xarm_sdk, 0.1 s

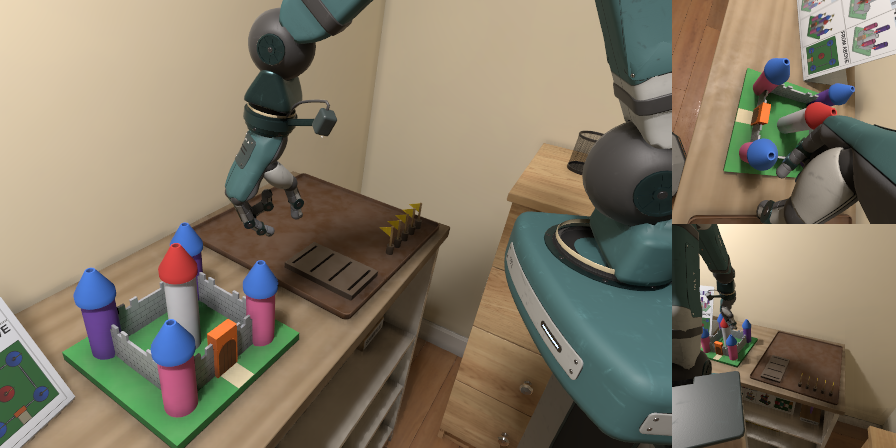R 457 -104 226, -42 -29 -86, 80 32 -50, 17, tips 15 24 125, 15 68 125, 6 43 74. Base. Camera 402 454 557, -4 -86 -51, -100 -1 9
arm.set_servo_cartesian([457.4, -103.8, 226.0, -149.7, 5.3, 115.1])
arm.set_gripper_position(152)
arm.move_thumb(15.5, 23.7, 124.6)
arm.move_index(15.4, 68.5, 125.4)
arm.move_middle(6.4, 43.2, 74.1)
base.move(0.0, 0.0, 0.0)

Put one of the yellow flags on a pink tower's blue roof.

arm.set_servo_cartesian([417.9, -161.1, 215.3, -141.6, -1.9, 123.2])
arm.set_gripper_position(115)
arm.move_thumb(15.6, 26.8, 124.5)
arm.move_index(15.4, 65.1, 125.4)
arm.move_middle(6.4, 43.2, 74.4)
base.move(-0.1, 0.0, 0.0)
